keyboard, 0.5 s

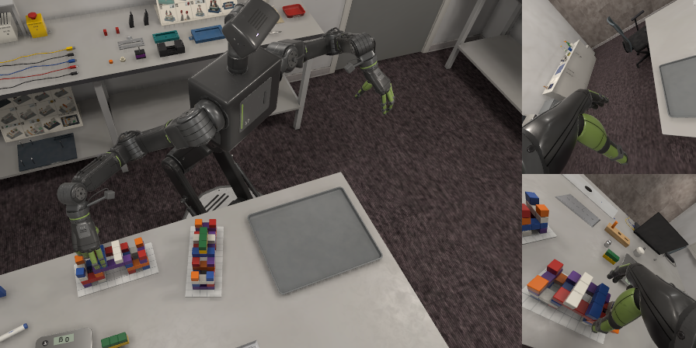R -451 1312 627, 0 100 0, 34 0 -94, 87, tips 15 -5 124, 24 98 126, 6 98 125, -10 41 66, -21 40 59. L 464 1102 1138, 0 100 0, -79 0 61, 96, tips 15 12 123, 21 -106 124, 4 -106 125, -13 -107 122, -28 -104 102. Base. Camera 1469, 5 81 59, 100 -6 0

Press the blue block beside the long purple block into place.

R> d2 f24 s4 x1
